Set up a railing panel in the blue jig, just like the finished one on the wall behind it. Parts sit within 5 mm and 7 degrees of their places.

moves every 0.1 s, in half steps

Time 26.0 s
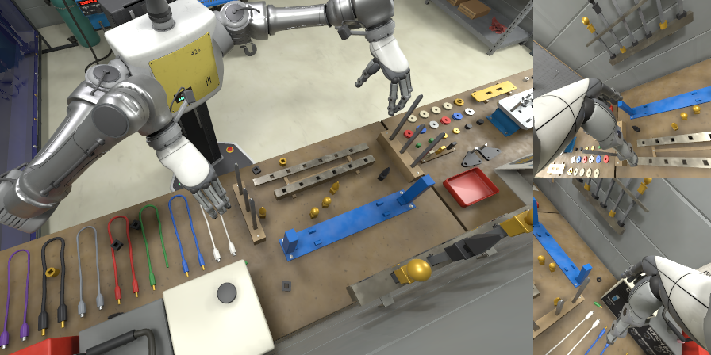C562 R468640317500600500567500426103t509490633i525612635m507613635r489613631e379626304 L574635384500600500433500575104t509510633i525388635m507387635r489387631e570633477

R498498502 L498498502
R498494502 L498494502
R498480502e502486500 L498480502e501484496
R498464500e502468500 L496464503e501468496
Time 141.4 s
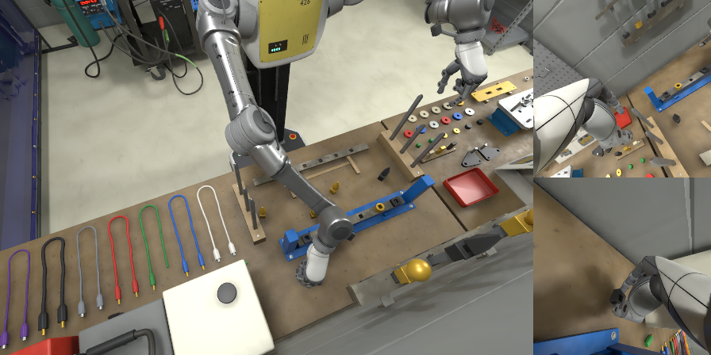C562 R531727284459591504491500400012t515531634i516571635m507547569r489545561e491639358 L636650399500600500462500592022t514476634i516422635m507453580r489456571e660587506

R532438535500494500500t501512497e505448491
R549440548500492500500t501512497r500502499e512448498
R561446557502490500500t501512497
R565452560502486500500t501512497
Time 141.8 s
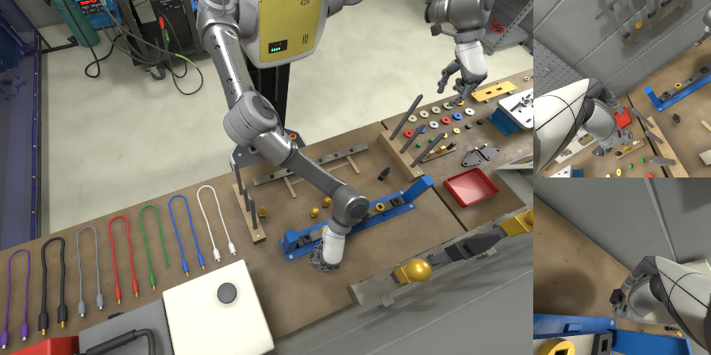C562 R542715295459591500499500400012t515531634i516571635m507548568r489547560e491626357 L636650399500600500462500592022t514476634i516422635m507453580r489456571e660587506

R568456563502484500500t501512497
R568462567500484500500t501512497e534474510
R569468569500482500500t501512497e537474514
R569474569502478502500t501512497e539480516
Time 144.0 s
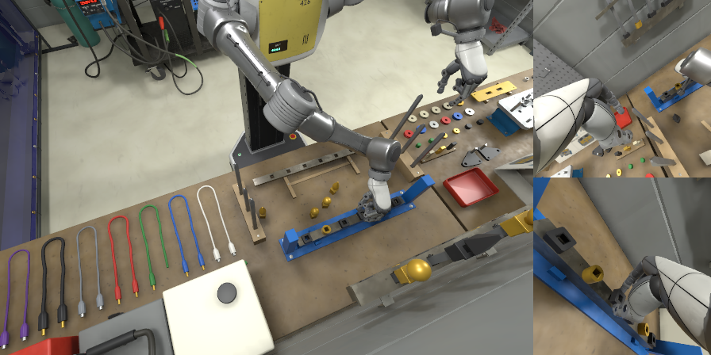C562 R585719332462591485538500407012t515531634i516571635m507548568r489547560e515627368 L636650399500600500462500592022t514476634i516422635m507453580r489456571e660587506

R498508502t500512497
R498510500t500512497
R498508500t500512497
R498504500t500512497
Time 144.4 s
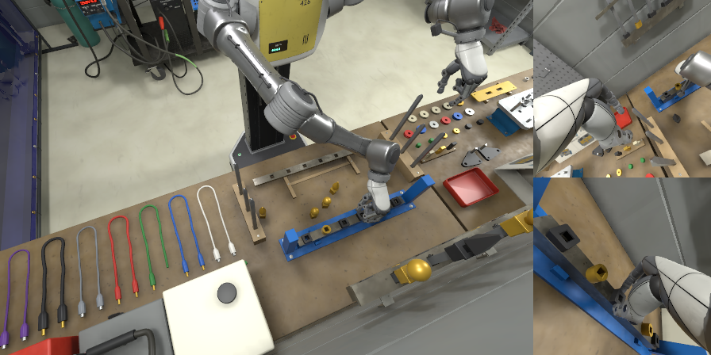C562 R585721332462591485538501407012t515531634i516571635m507548568r489547560e515629368 L636650399500600500462500592022t514476634i516422635m507453580r489456571e660587506

Rt500512497
Rt500512497
Rt500512497
Rt500512497
Rt500509498i501492498
Rt500503499i500497499
Rt500499500i500501500
hold
Rt500499500i500501500
Rt500499500
Rt499497500i500503500
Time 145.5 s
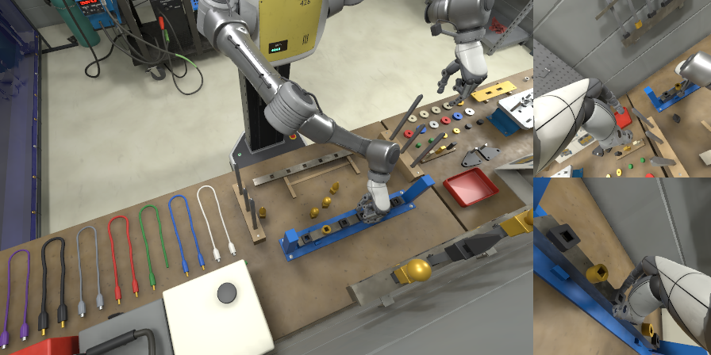C562 R585721332462591485538500407016t515529634i516573635m507548568r489547560e515630368 L636650399500600500462500592022t514476634i516422635m507453580r489456571e660587506

Rt499496500i500504500
Rt499496500i500503500m500499502r500499502
Rm500499506r500497506
Rt500498500m500499506r500497507
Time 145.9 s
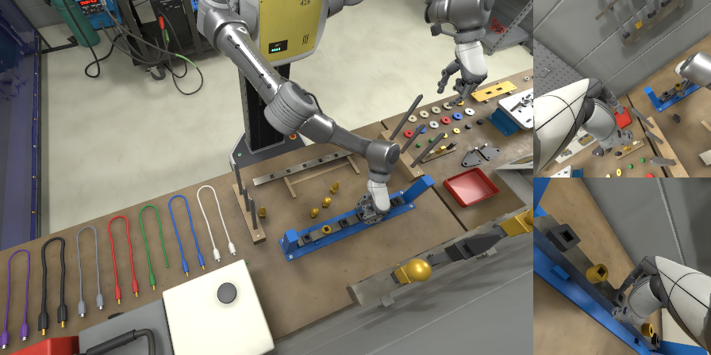C562 R585721332462591485538500407021t514525634i516577635m507547572r489545564e515630368 L636650399500600500462500592022t514476634i516422635m507453580r489456571e660587506

Rm500500507r500498507
R498496502m500500506r500499505
R505480505i500501500m500500505
R512462508502502498500r500500502e513476506
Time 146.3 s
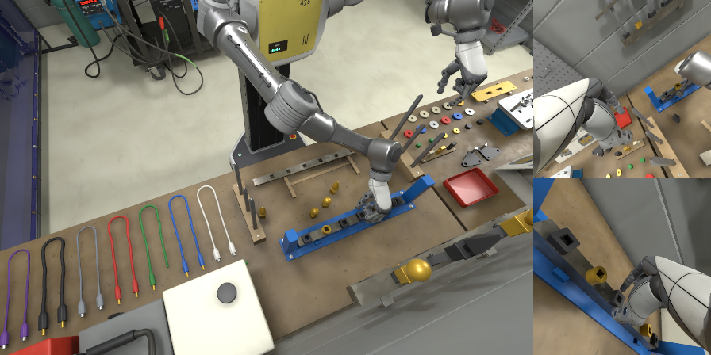C562 R586719332463592485538501407022t514524634i516578635m507547579r489543570e515629368 L636650399500600500462500592022t514476634i516422635m507453580r489456571e660587506

R509446507m500500502
R503438504502500498500t500502500i500499500
R487424496503500493500t501504500i500496500
R472410493504500489500e452434472
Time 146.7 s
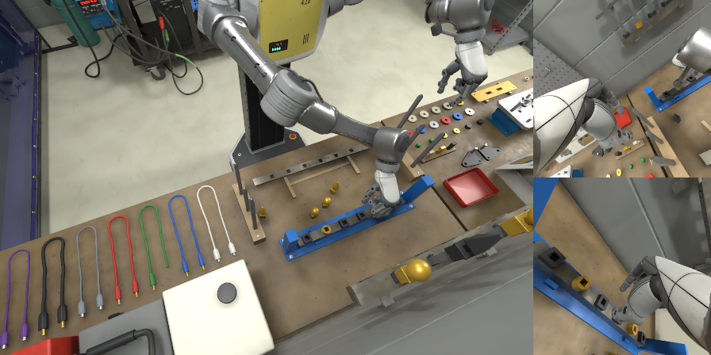C562 R586704332466593487537500407019t515526634i516576635m507547580r489543571e513619366 L637650399500600500462500592022t514476634i516422635m507453580r489456571e660586506

R457404487506500487500t500501500i500501500e438428468
R449404485508500486500t500504499i500496499m500500499r500500499e422430469
R442408482508500486500t500500501i500500501m499500500r500500501e414438472
R440412480508500486500t500501500i500499500r500500501e409444477
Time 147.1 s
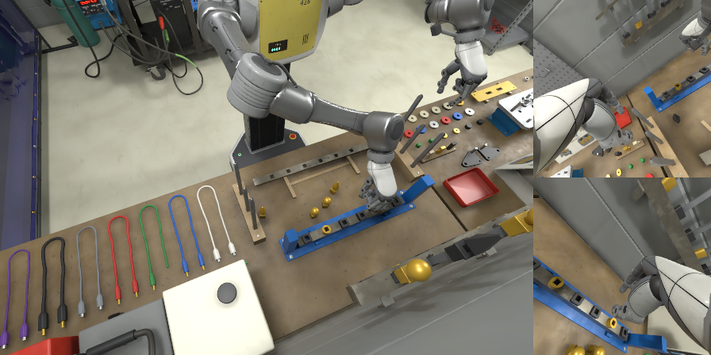C562 R576684329477597491538500407016t515528634i516575635m507547579r489543571e495603359 L636650399500600500462500592022t514476634i516422635m507453580r489456571e660587506

R435414477507500484500t500505499i501496499m500500499r500500499e406450482
R429418476507500484500t500501500i500498500m500500501r500500499e400456487
R425422474508500486500t500498500r500500499e399460493
R420428473508500486500r500500501e400464499
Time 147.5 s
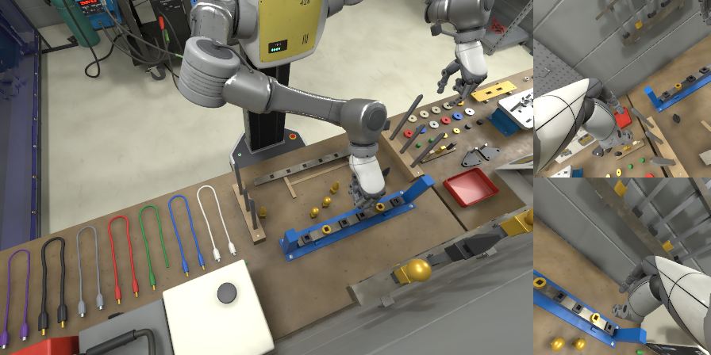C562 R561667324488599495538500408015t515529634i517574636m507546580r489543571e473592356 L636650399500600500462500592022t514476634i516423635m507453580r489456571e660587506

R418430472507502484500
R414436470508500486500
R409444469506500487500
R407452469506500487500e400486521
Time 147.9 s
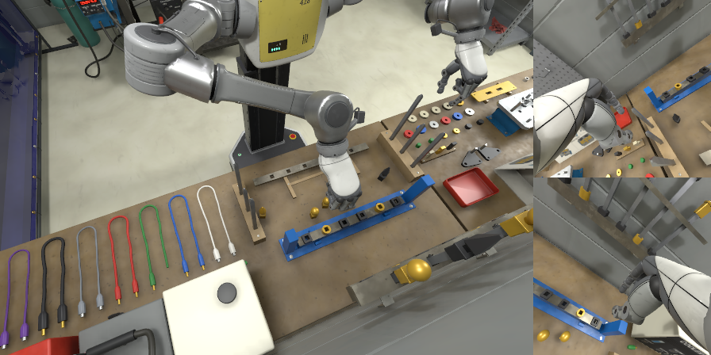C562 R543654317499600499538500407016t515528634i517574636m507547580r489543571e449587359 L636650399500600500462500592022t514476634i516422635m507453580r489456571e660586506

R405460468506500487500e405492525
R403468466506500489500e407498528
R399480467506500489500e412504529
R397490467506500489500e416508533
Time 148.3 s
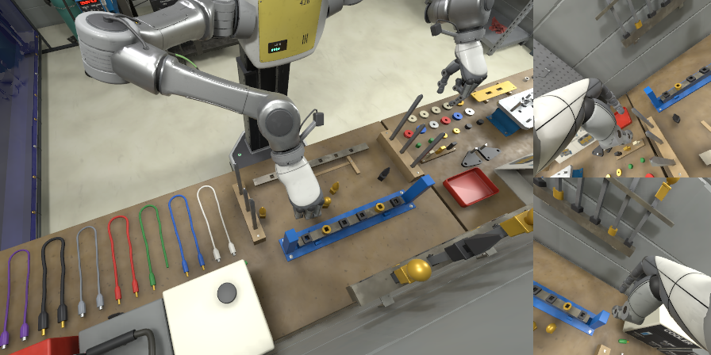C562 R522648310509600504538500408016t515528634i517574636m507546580r489543571e427586366 L636650399500600500462500592022t514476634i516422635m507453580r489456571e660587506

R395502469504500489500e423512534
R396512471504500489500
R401524477504500489500
R404538484506502489500
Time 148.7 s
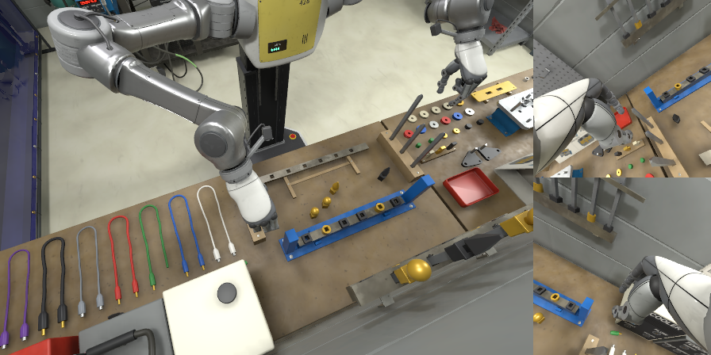C562 R500652304517598507538500408016t515528634i517574636m507547580r489543571e410589374 L636650399500600500462500592022t514476634i516422635m507453580r489456571e660587506

R410554493506500487500
R419568504506500487500
R436578517506500487500
R452584529505500485500e471524519
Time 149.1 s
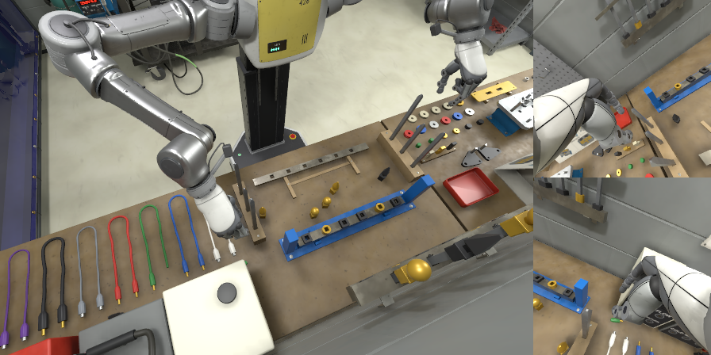C562 R485668306527596511539500408016t515528634i517574636m507547580r489543571e398595381 L636650399500600500462500592022t514476634i516422635m507453580r489456571e660587506

R470584536505500485500
R485576541506500487500
R494564538506500489500
R500550533504500489500
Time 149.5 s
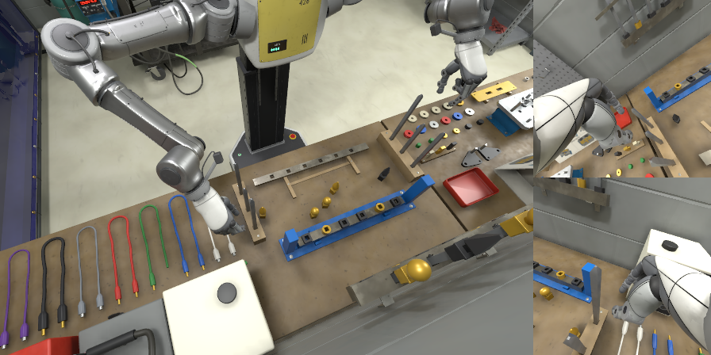C562 R482684314536592515539500408016t515528634i517574636m507546580r489543571e394601384 L636650399500600500462500592022t514476634i516422635m507453580r489456571e660587506

R502538526503500491500
R503524520
R502512512502500498500
R501504506
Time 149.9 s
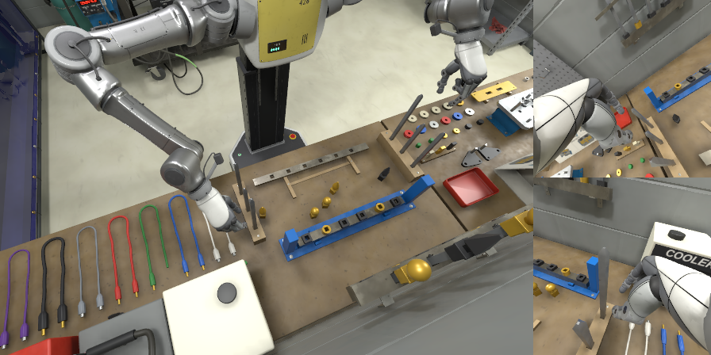C562 R483689317539591516539500408016t515528634i517574636m507546580r489543571e392605385 L636650399500600500462500592022t514476634i516422635m507453580r489456571e660587506

hold
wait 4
R500498502
R502498502
hold
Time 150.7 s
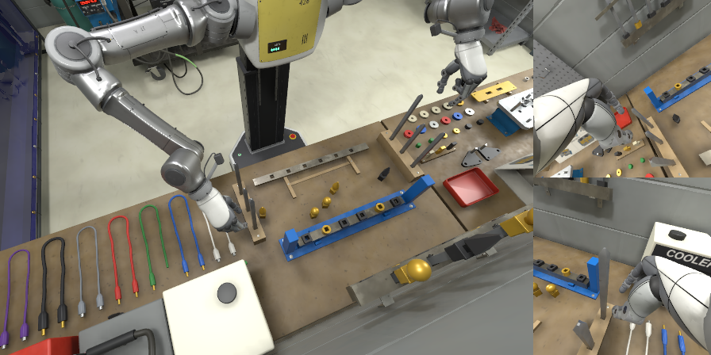C562 R483689317539591517539500408016t515528634i517574636m507546580r489543571e392605385 L636650399500600500462500592022t514476634i516422635m507453580r489456571e660587506

hold
hold
R512502508500502500500
R525508514t500501500i499498500
R527512516t501504500i500495500
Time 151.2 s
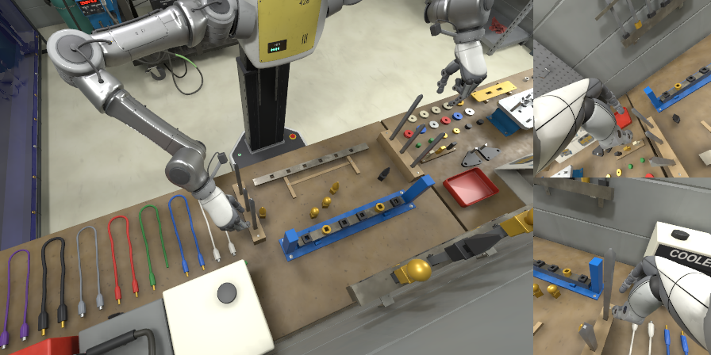C562 R486690318539591516538500407016t515528634i516573636m507546580r489543571e393607384 L636650399500600500462500592022t514476634i516422635m507453580r489456571e660587506

R527510514i500494500
R522508510t501504501i501494500
R514504510t500503501i500494500
R507500507t500504500i500494500
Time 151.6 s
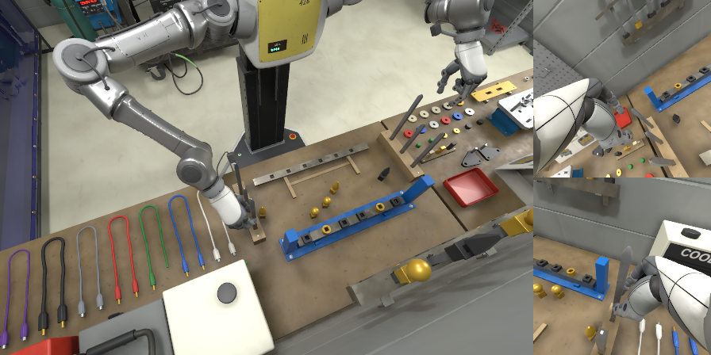C562 R491692320539591516538500407008t516532635i517566636m507547580r489543571e394611382 L636650399500600500462500592022t514476634i516422635m507453580r489456571e660587506

R503500504t501506500i500494500
Rt501506500i501494500
Rt501505500i501494500
Rt500506498i501492497m500500499
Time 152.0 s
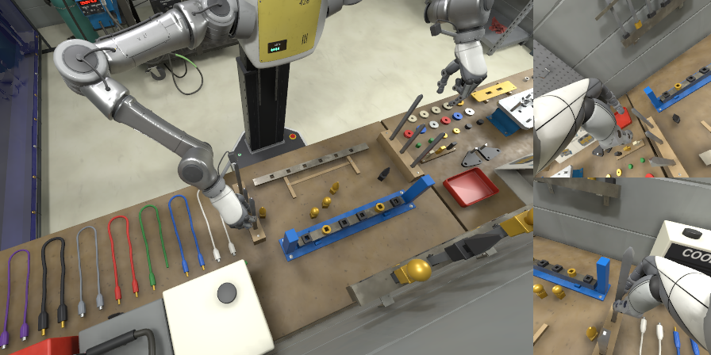C562 R491692320539591516538500407001t516537635i517562637m506547580r489543571e394611382 L636650399500600500462500592022t514476634i516422635m507453580r489456571e660587506

R501500504t502519493i504479491m500500497r500500497
Rt503531486i506469483m500500496
Rt504533484i506468482r500500497
Rt504533485i504466482m500500497r500500497
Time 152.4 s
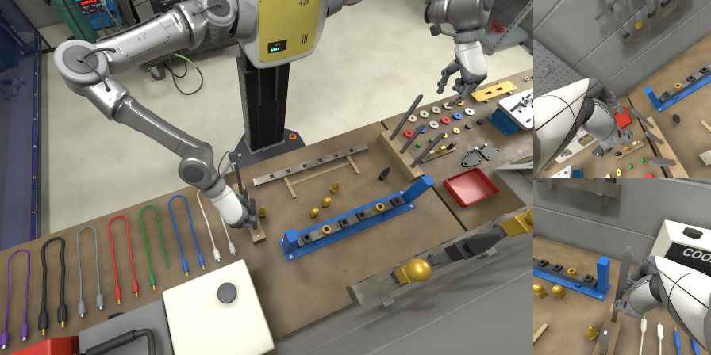C562 R491692320539591516538500407000t516538634i518559636m507547577r489543569e394611382 L636650399500600500462500592022t514476634i516422635m507453580r489456571e660587506

Rt504533485m500500497r500500497
R500494502t504534485i506467483m500500497r500500497
R498476502t504534484m500500497r500501497
R498452502t504534484m500500497r500501497
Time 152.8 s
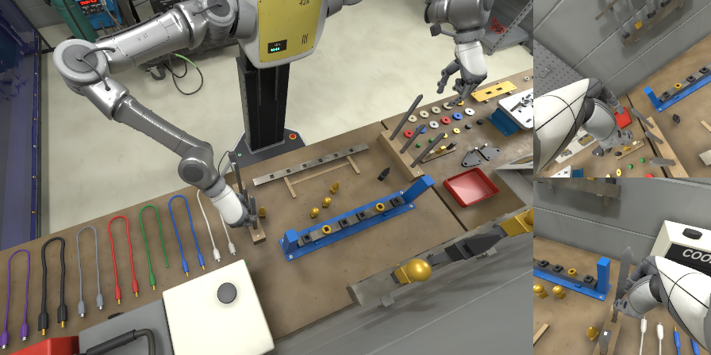C562 R491690320539591516538500407000t516538634i518559636m507547573r489544565e394610382 L636650399500600500462500592022t514476634i516422635m507453580r489456571e660587506

R500430502t504534484m500500497r500501497
R505416503t504534484i506467482m500500497r500501497
R515420504t504534485m500501497
R527434505500500500500t504533485r500501499e515470493
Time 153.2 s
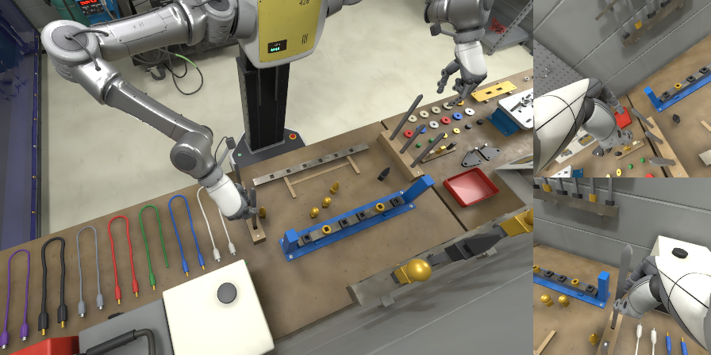C562 R492675320539591516538500407000t516538634i518559636m507547569r489545561e393602385 L636650399500600500462500592022t514476634i516422635m507453580r489456571e660587506

R549452504t504533485m500501498r500501499e526484477
R568466505t504534485e538498463
R584478506t504534485e552510450
R596484506t504534485e561512445
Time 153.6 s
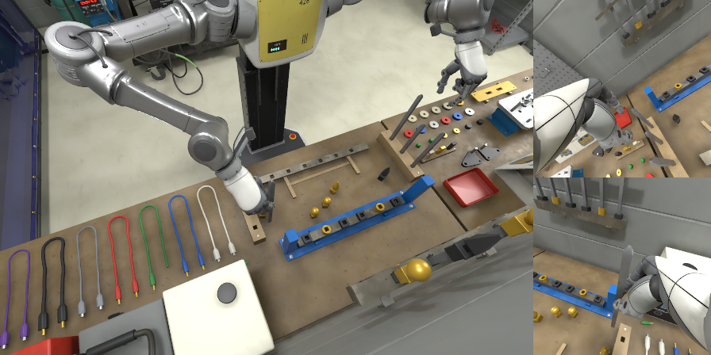C562 R506667321539591516538500407000t516538634i518559636m507548568r489546560e400600378 L636650399500600500462500592022t514476634i516422635m507453580r489456571e660586506

R603490507t504533485e573516441
R603494509t504533485e574516445
R603496511t504533485
R603498509t505533485
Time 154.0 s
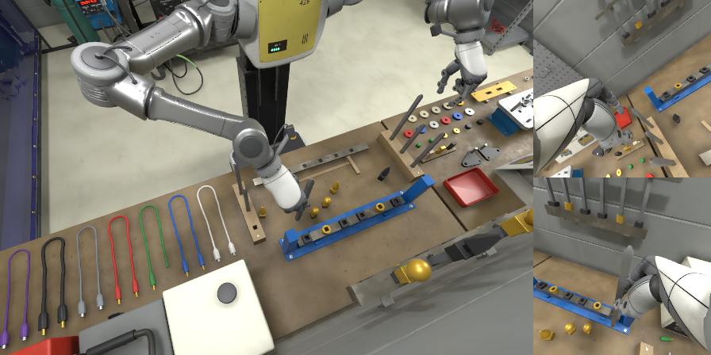C562 R526667322539591517538501407000t516538634i518559636m507548568r489546560e416604366 L636650399500600500462500592022t514476634i516422635m507453580r489456571e660587506

R603502509t505533485
R601506509t505533485
R599512507t505533485e595522465
R592518506t505533485e593522472
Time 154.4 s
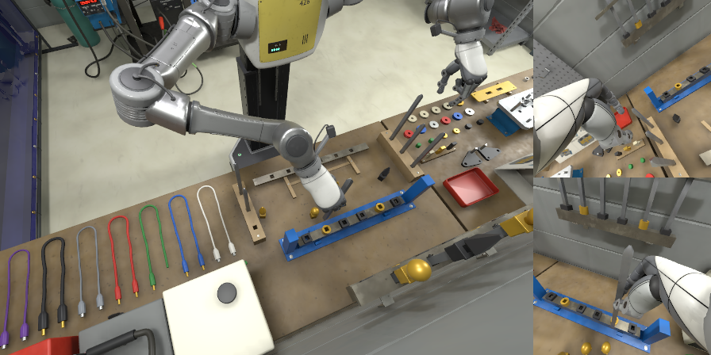C562 R552669323539591517538501407000t516538634i518559636m507548568r489546560e436608357 L636650399500600500462500592022t514476634i516422635m507453580r489456571e660587506

R578524507t505533485
R562528506t505533485
R539524503t505533485
R519518503t505533485
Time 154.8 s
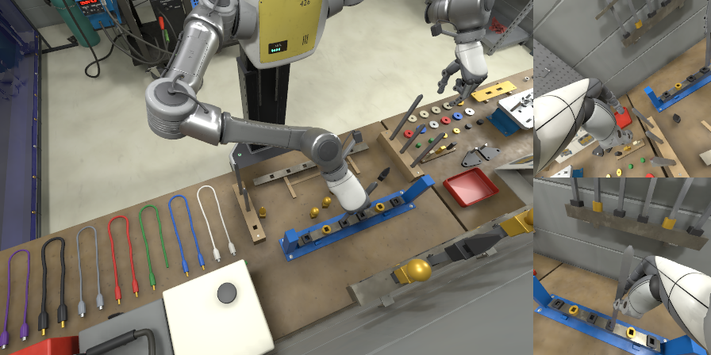C562 R567675323539591516538501407000t516538634i518559636m507548568r489546560e449614353 L637650399500600500462500592022t514476634i516422635m507453580r489456571e660587506

R504508501t505533485
R498502500t505533485
Rt505533485
Rt505533485
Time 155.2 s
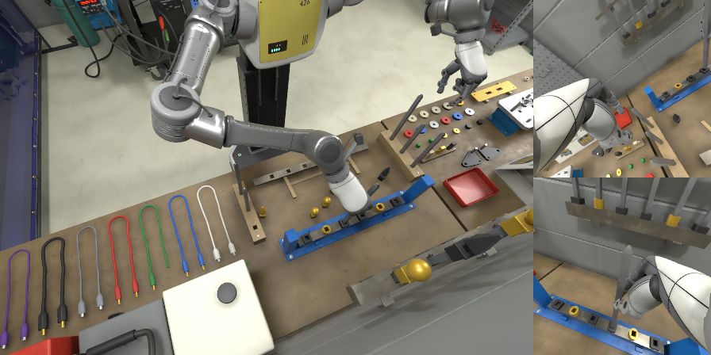C562 R568677324539591516538500407000t516538634i518559636m507548568r489546560e451616353 L636650399500600500462500592022t514476634i516422635m507453580r489456571e660587506

Rt505533485
Rt505533485
Rt505533485
Rt505533485
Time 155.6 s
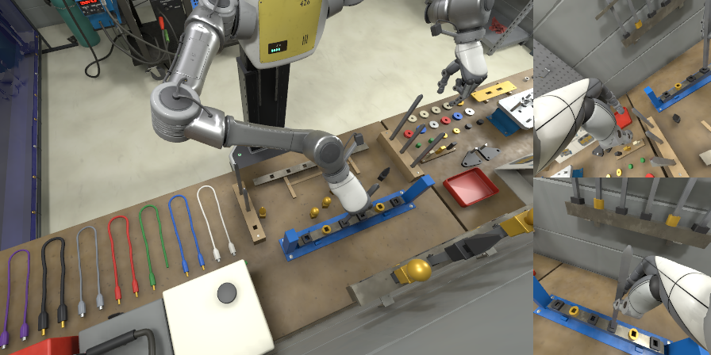C562 R568677323539591516538500407000t516538634i518559636m507548568r489546560e450616353 L636650399500600500462500592022t514476634i516423635m507453580r489456571e660587506

R494496501t505533485
Rt505533485
Rt505533485
Rt505533485
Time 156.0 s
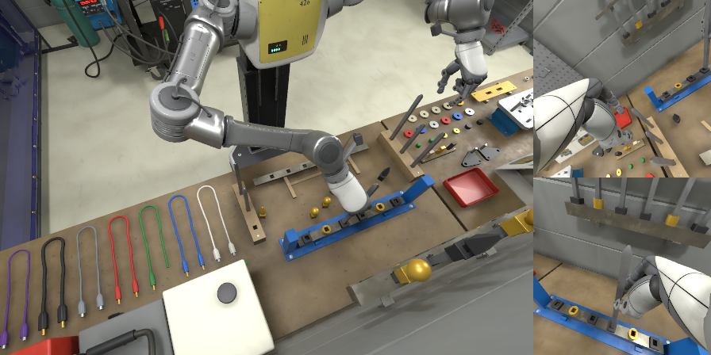C562 R568677323539591516538500407000t516538634i518559636m507548568r489546560e450616353 L636650399500600500462500592022t514476634i516422635m507453580r489456571e660587506

Rt505533485
Rt505533485
Rt505533485
R496498503500502500500t505533485
